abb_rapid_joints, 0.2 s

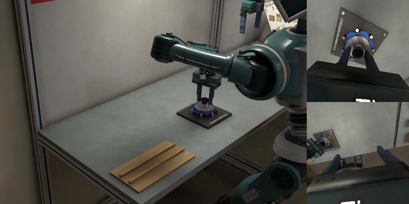R joints 126 52 -91 116 -57 105 -112, 339 -200 331, -1 0 -100, 0 -100 0, 110. L joints 100 28 -111 121 90 -72 -169, 346 75 73, 0 0 -100, 98 19 0, 41. Torso joints 377. Base. Camera -495 1285 818, 61 -65 -46, -72 -69 3
T_ROB_R: MoveAbsJ [126.4,51.7,-90.9,115.8,-56.7,104.7,-111.7], vmax, fine, tool0;
T_ROB_R: g_MoveTo 110.0;
T_ROB_L: MoveAbsJ [99.9,28.5,-110.5,120.5,89.7,-72.3,-168.5], vmax, fine, tool0;
T_ROB_L: g_MoveTo 41.4;
Set_torso [376.5];
Set_base [0.0,0.0,0.0];

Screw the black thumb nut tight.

T_ROB_R: MoveAbsJ [126.3,51.7,-91.0,115.9,-56.8,104.6,-111.7], vmax, fine, tool0;
T_ROB_L: MoveAbsJ [99.9,28.4,-110.7,120.5,89.7,-72.1,-147.1], vmax, fine, tool0;
Set_base [-0.1,0.0,0.0];
